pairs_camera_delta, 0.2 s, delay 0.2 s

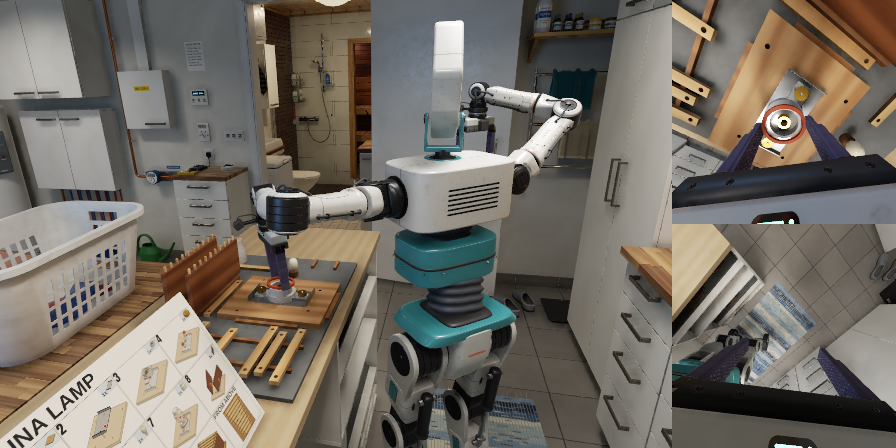R 521 -232 1615, 3 94 33, 91 -16 38, 128. L -164 163 1251, 11 92 37, -45 -28 85, 79. Base. Camera 647, -3 -94 -33

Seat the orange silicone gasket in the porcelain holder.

R: position x=+0 y=+0 z=+0 | L: position x=-1 y=+2 z=-1 rotation rx=+1.8 ry=+1.3 rz=-3.7 grip=-6 | base forward=+0 left=+0 turn_left=+0.0
